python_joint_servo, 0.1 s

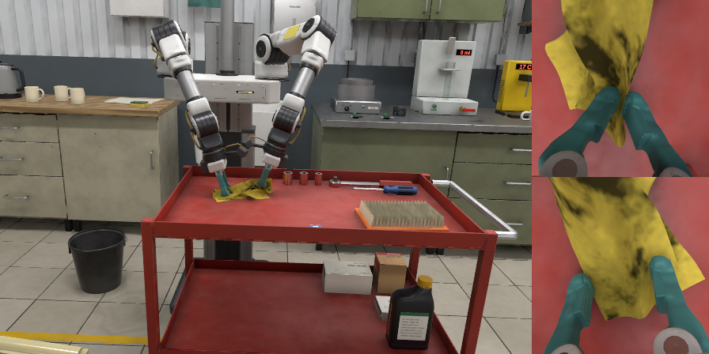R joints -6 78 24 71 -13 30 -70, 498 56 844, -1 29 -96, 100 5 0, 48. L joints 36 73 36 92 -34 30 -81, 475 163 861, 0 -32 -95, -100 0 0, 2. Torso joints 782. Camera 1720 195 1252, -96 -2 -29, -3 100 3
right.servo_j([-0.110, 1.359, 0.415, 1.247, -0.234, 0.517, -1.224])
right.gripper.move(0.048)
left.servo_j([0.624, 1.276, 0.622, 1.613, -0.595, 0.525, -1.409])
left.gripper.move(0.002)
torso.move(0.782)

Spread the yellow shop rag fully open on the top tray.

right.servo_j([-0.111, 1.357, 0.416, 1.244, -0.233, 0.523, -1.223])
left.gripper.move(0.000)
